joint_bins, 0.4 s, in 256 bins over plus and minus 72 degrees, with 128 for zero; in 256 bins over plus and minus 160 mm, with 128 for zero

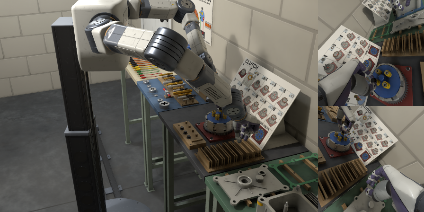R joints 103 51 -144 90 -39 13 129, 566 -297 1022, 1 0 -100, 71 70 1, 10, tips 15 34 124, 23 59 125, 6 59 126, -10 40 66, -21 39 59. L joints 82 27 -120 99 33 -41 79, 540 41 980, 0 0 -100, -88 47 0, 3, tips 15 -34 124, 15 -60 126, 7 -44 65, -9 -40 58, -21 -39 53. Torso joints 898. Base. Camera 291 -1412 1746, -2 89 -46, 100 1 -2

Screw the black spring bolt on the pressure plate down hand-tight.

128 128 128 128 128 128 128 27 128 128 128 128 128 128 128 128 128 128 128 128 128 128 128 128 128 128 128 127 127 129 32 128 132 128 127 123 127 128 129 132 128 128 130 129 129 131 128 128 128 128
